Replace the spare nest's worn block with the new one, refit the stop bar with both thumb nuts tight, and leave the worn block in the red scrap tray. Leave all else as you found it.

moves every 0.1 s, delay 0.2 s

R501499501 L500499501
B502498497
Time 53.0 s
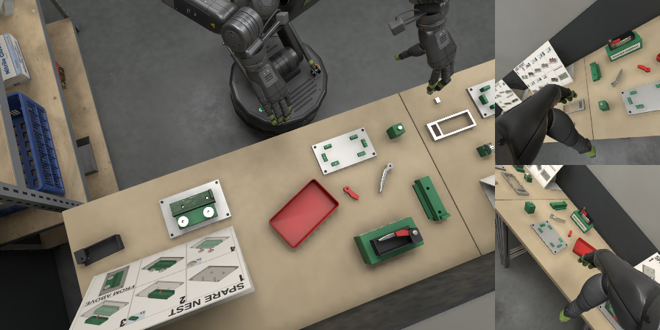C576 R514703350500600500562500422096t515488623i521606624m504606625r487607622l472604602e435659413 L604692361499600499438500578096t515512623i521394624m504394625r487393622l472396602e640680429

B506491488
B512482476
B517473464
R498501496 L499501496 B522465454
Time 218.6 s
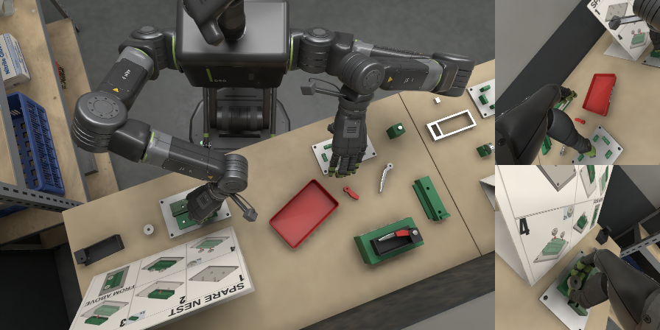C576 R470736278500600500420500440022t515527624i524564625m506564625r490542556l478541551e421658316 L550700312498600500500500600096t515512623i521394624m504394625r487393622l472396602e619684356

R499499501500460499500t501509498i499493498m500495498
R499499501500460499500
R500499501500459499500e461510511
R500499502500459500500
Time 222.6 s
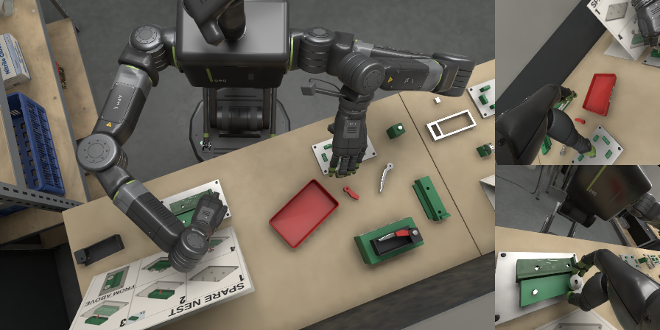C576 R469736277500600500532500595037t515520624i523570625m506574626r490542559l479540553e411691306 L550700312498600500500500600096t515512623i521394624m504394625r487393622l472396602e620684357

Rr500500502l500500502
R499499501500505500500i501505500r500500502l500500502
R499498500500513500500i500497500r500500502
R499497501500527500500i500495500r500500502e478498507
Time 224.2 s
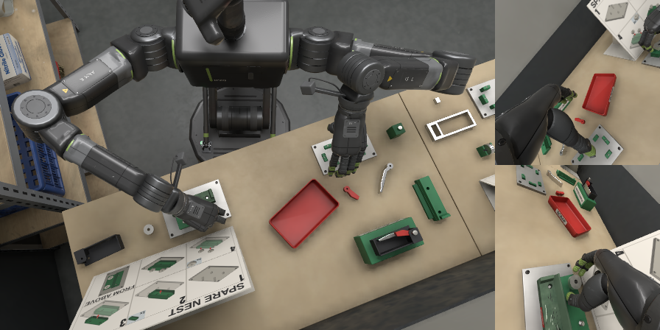C576 R469735279500600501590501456042t515519624i524576625m506575626r490540566l478539559e381674326 L550700313498600500500500600096t515512623i521394624m504394625r487393622l472396602e620684357

R500499502500538500500e509497494
R500499501500543500500e514502488
R500499500499548500500
R500499500500551500500
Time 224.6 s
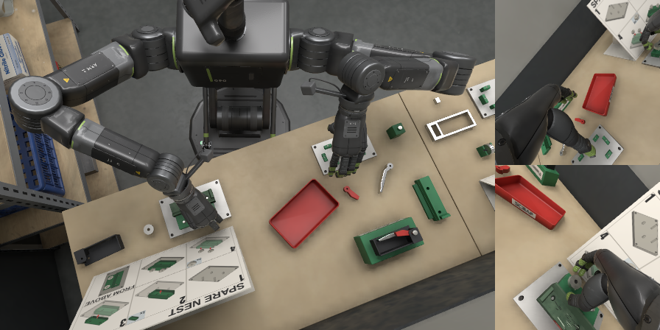C576 R470735279500600501557501418042t515519624i524576625m506575626r490540566l478539559e386665327 L550700312498600500500500600096t515512623i521394624m504394625r487393622l472396602e620684357

R501498500500552500500
R500498500500552501500e549485484
R499499501500551501500
R499499501500552501500e549493487
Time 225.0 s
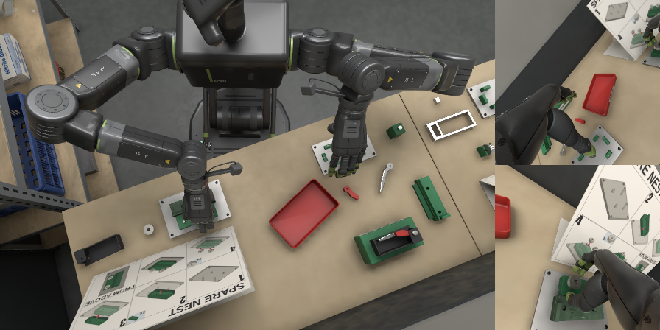C576 R470735279501600501483501401042t515519624i524576625m506575626r490540566l478539559e403661320 L550700312498600500500500600096t515512623i521394624m504394625r487393622l472396602e620684357

R499499501500552501500
R499499501501552501500
R499500502501551500500e539504492
R499500502501551500500
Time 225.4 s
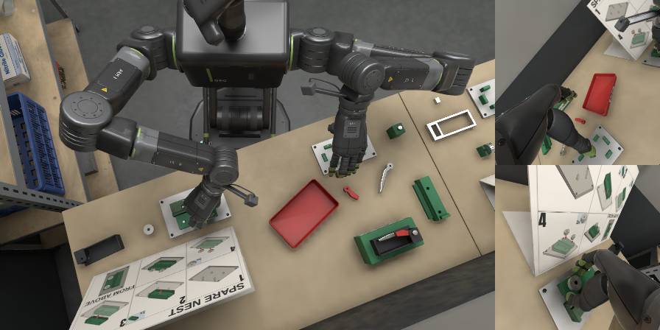C576 R471735278500600499422500437042t515519624i524576625m506575626r490540566l478539559e420660315 L550700312498600500500500600096t515512623i521394624m504394625r487393622l472396602e620684357

R499498502500549500500e528507494
R499500502500539500500
R499500501500526500500
R499501501500513500500
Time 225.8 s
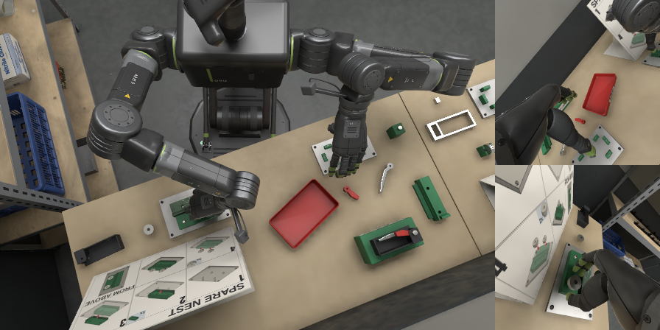C576 R471735277501600500400501494042t515519624i524576625m506575626r490540566l478539559e430662313 L550700312498600500500500600096t515512623i521394624m504394625r487393622l472396602e619684357

R499500501500505500500
hold
hold
Rt500502500i500498500m500497500
